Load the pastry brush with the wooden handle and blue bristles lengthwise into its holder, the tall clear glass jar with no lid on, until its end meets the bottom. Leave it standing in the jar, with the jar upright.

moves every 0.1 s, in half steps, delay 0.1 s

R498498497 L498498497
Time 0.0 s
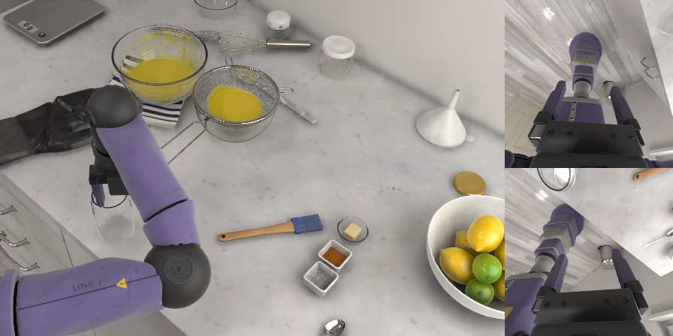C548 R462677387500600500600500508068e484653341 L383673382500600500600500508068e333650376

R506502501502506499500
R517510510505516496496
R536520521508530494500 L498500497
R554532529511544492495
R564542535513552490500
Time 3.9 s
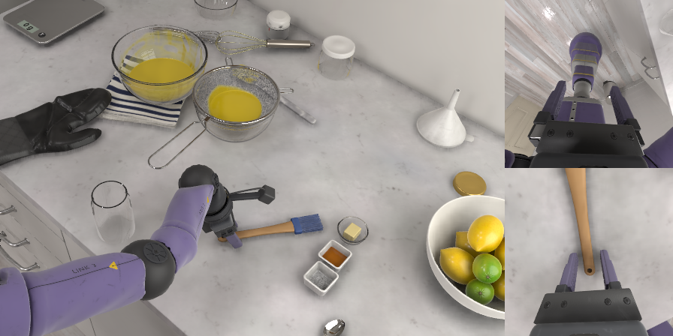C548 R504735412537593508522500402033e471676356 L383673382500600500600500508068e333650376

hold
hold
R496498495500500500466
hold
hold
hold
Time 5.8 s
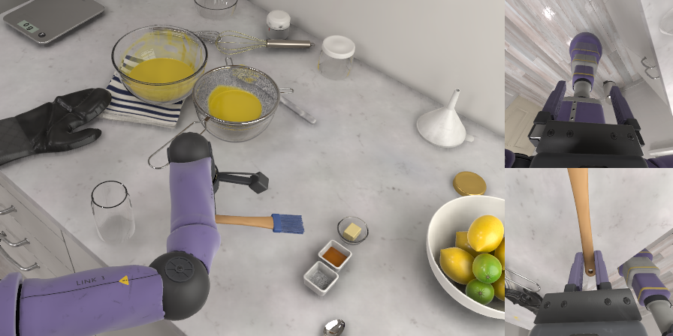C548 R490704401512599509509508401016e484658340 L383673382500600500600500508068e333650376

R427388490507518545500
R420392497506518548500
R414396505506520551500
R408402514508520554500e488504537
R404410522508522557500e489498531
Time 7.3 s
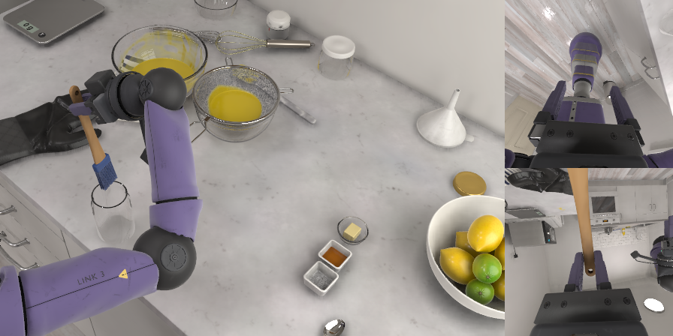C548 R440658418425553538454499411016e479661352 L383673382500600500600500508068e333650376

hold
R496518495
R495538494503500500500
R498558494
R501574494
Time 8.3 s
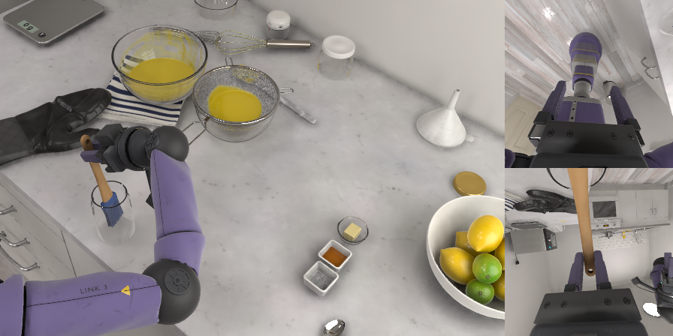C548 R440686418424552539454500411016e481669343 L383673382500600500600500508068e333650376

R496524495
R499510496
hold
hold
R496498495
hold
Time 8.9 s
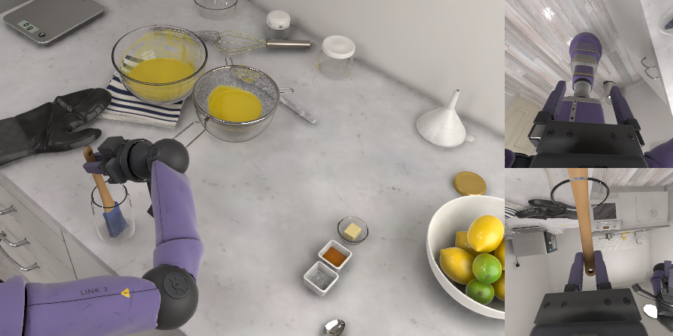C548 R440691418424553539454500411016e480671343 L383673382500600500600500508068e333650376

hold
R498500497
R498504497
R498508494
R498508494
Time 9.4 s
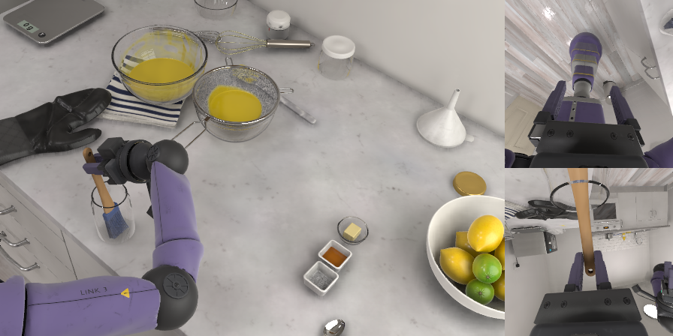C548 R440692418424553539454500411016e480672343 L383673382500600500600500508068e333650376

R498498497
R498498497
hold
hold
hold
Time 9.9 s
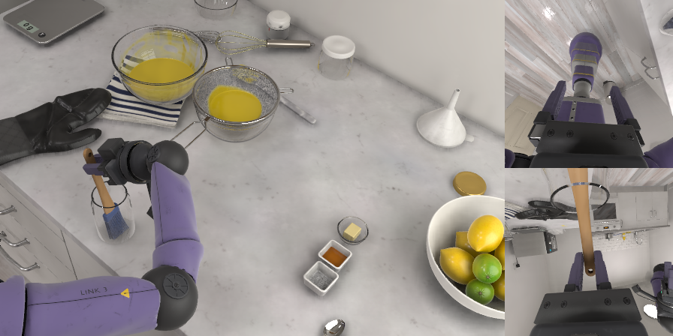C548 R440692418424553539454500411016e480672343 L383673382500600500600500508068e333650376

hold
R496498495500500500516
hold
hold
hold
R499498496
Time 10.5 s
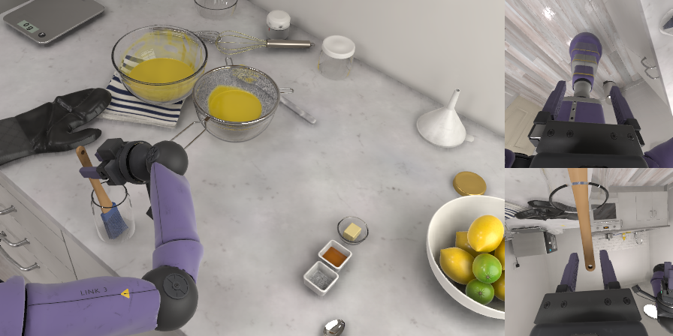C548 R440692418424553539454500411032e480672343 L383673382500600500600500508068e333650376

R507494492
R515486486500500500507
R527474480
R539464475502500499511
R546458471
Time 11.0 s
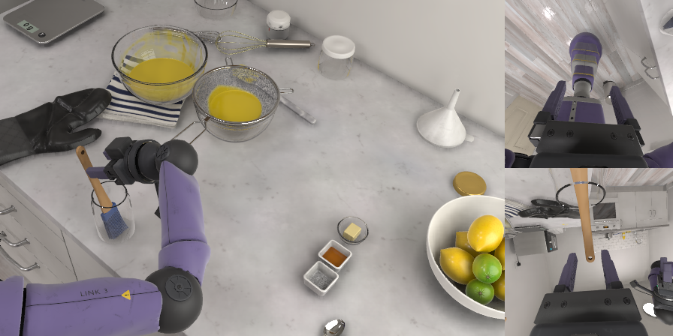C548 R446687415424553539454500411043e483667339 L383673382500600500600500508068e333650376

R544456469500500500503
R535460473
R527468480
R515480484
Re500504500
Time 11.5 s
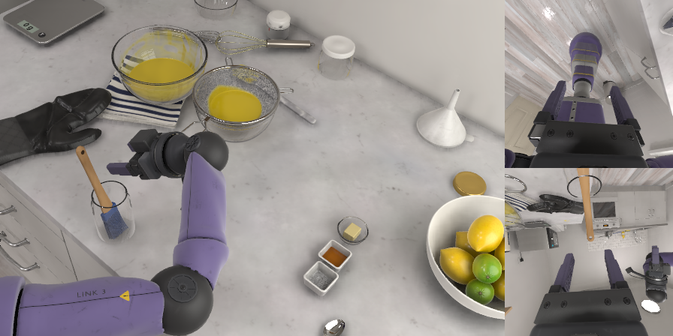C548 R456678410424553539454500411046e485659336 L383673382500600500600500508068e333650376

hold
hold
hold
hold
hold
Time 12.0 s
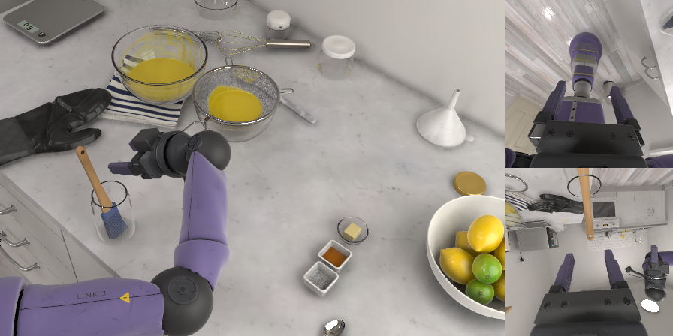C548 R456678410424553539454500411046e485660335 L383673382500600500600500508068e333650376

hold
hold
hold
hold
hold
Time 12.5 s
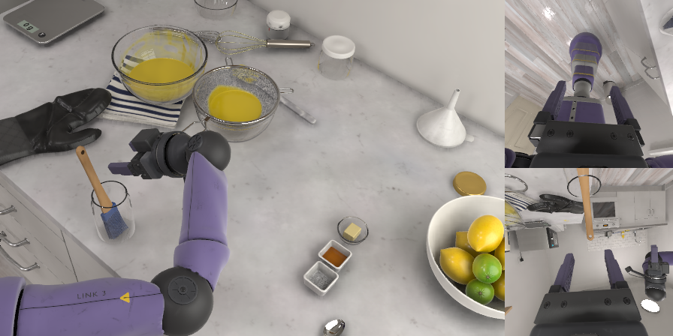C548 R456678410424553539454500411046e485660335 L383673382500600500600500508068e333650376

done
